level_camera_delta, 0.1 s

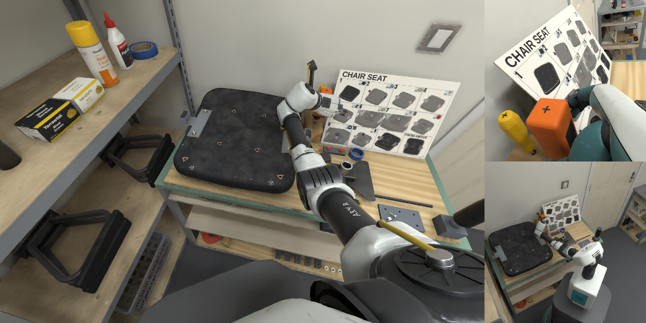R 323 490 689, 16 67 73, 98 -1 -21, 67, tips 15 6 124, 24 87 126, 6 88 125, -10 40 66, -21 39 60. Base. Head -20 50. Camera 677, 0 78 63, 100 0 0

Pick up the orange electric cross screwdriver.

R498475492500500500499t500500500i500500500m500501500r500500500l500500500 B500500500
